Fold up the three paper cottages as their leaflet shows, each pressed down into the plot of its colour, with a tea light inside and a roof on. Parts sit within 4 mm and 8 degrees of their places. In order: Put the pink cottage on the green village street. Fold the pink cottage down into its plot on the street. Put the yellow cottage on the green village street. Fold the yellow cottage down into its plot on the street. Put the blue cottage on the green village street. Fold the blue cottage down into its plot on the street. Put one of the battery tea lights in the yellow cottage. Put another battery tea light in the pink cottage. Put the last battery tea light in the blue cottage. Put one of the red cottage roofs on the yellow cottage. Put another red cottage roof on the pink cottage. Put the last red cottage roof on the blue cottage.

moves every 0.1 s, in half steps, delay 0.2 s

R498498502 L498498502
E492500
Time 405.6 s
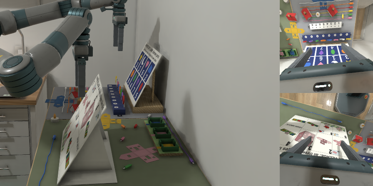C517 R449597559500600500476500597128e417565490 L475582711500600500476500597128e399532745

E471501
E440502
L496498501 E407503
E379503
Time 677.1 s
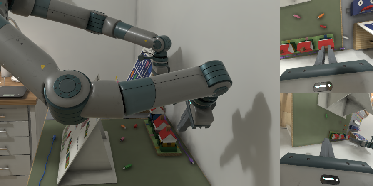C517 R537603492485576564483435574000e463562434 L526626621500600500486500599013e451542658

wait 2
L497500501
L497502501
hold
L497502501
L497502501
hold
L497502501
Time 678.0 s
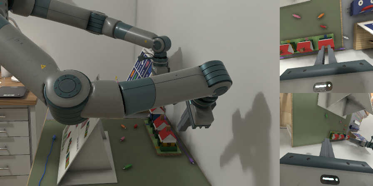C517 R537603492485576564483435574000e463562434 L526627621500600500486500599013e451542657

L497502501
L497504501
L497504501
hold
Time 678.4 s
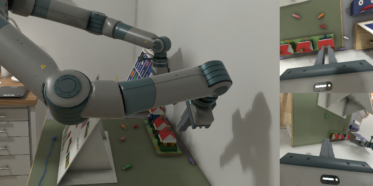C517 R537603492485576564483435574000e463562434 L526627621500600500486500599013e451542657

L497506501
L497498501
hold
hold
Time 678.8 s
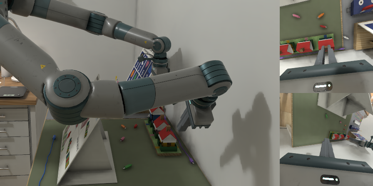C517 R536602492485576564483435574000e463562435 L526627621500600500486500599013e451542657

hold
hold
hold
hold
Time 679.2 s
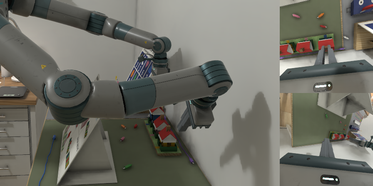C517 R537603492485576564483435574000e463562435 L526628621500600500486500599013e451542657

hold
hold
hold
hold
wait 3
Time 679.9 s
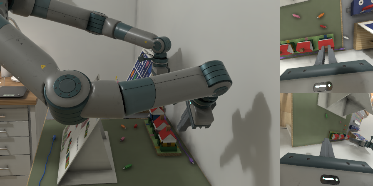C517 R537603492485576564483435574000e463562434 L526627621500600500486500599013e451542657

hold
hold
L497500501
hold
L497502501
L497504501
hold
L497506501
L497498501
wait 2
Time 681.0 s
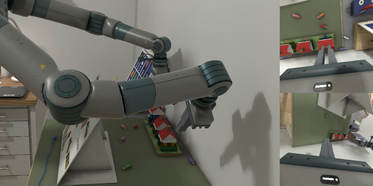C517 R536603492485576564483435574000e463562435 L526628621499600500486500599013e451543657

hold
hold
hold
hold
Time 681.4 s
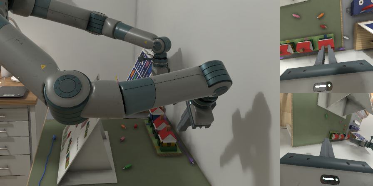C517 R537603492485576564483435574000e463562434 L526627621500600500486500599013e451542657

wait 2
L496498498
hold
L496500498
L496502498
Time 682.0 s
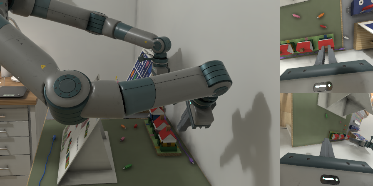C517 R537603492485576564483435574000e463562434 L526627621500600500486500599013e451542657

hold
L497502501
L497502501
hold
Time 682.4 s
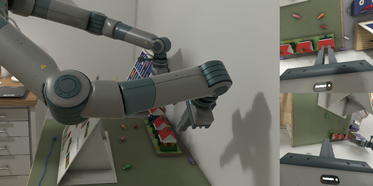C517 R537603492485576564483435574000e463562434 L526628621500600500486500599013e451543657

L497502501
L497502501
L497504501
L497504501
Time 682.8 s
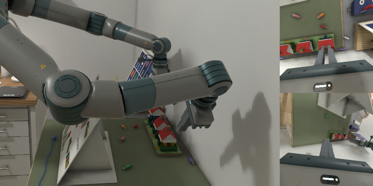C517 R537603492485576564483435574000e463562434 L526629621500600500486500599013e451543657

L497504501
L497504501
L497504501
L496504500
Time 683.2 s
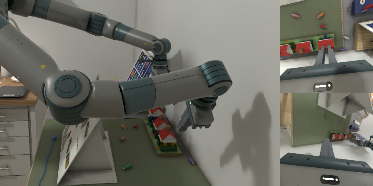C517 R537603492485576564483435574000e463562434 L526629621500600500486500599013e451543657

L496504500
L497504501
L497504503
L497506503
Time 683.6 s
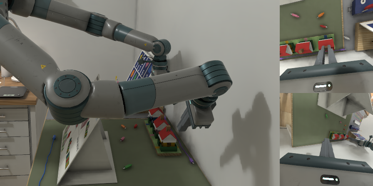C517 R537603492485576564483435574000e463562434 L526630621500600500486500599013e451544656

hold
L499504502
L497506501
L497506501
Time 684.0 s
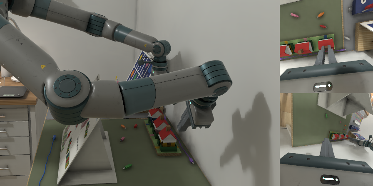C517 R537603492485576564483435574000e463562434 L526631621500600500486500599013e451544656

L497504501
L497502501
L498502499
L498502499
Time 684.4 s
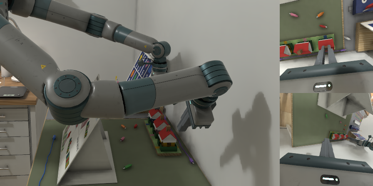C517 R537603492485576564483435574000e463562434 L526633621499600500486500599013e451545656

L497504501
L497504501
L497506501
hold
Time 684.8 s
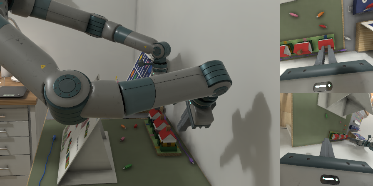C517 R536603492485576564483435574000e463562435 L526633621500600500486500599013e451545656

L495504502
L497498501
hold
hold
hold
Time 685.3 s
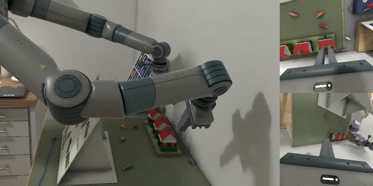C517 R536603492485576564483435574000e463562435 L526633621500600500486500599013e451545656

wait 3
L497500501
L497502501
hold
L497504501
hold
L497506503
hold
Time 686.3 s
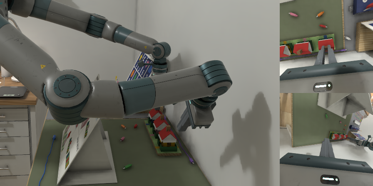C517 R536602492485576564483435574000e463562435 L526633621500600500486500599013e451545655

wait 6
L497502501500500500490
L497498501500500500514
L497498501500500500513
hold
hold
hold
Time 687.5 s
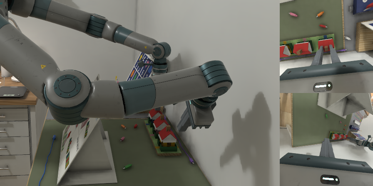C517 R537603492485576564483435574000e463562435 L526634621499600500486500599027e451545655

hold
hold
hold
L497494501500500500505
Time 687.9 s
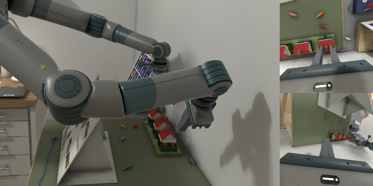C517 R536602492485576564483435574000e463562434 L526633621500600500486500599026e451545655

L497486501500500500506
L497476501
L497466501500500500508
L497460501
